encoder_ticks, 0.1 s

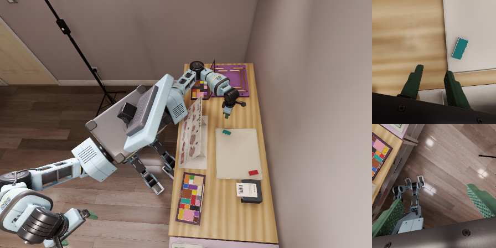R joints 25 134 31 88 138 -112 21, 358 -398 530, 0 0 -100, 0 -100 0, 110. L joints -48 68 76 120 85 -94 32, 275 555 135, -1 0 -100, 39 -92 0, 37. Torso joints 409. Base. Camera 690 -109 1310, -41 30 -86, 69 72 -7
2336,3574,2400,3055,3614,776,2291,110,1502,2817,2914,3417,3020,981,2408,37,409,0,0,2048

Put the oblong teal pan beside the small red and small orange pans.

2336,3574,2400,3054,3614,776,2291,110,1493,2891,2819,3408,2985,1080,2450,37,409,0,0,2048
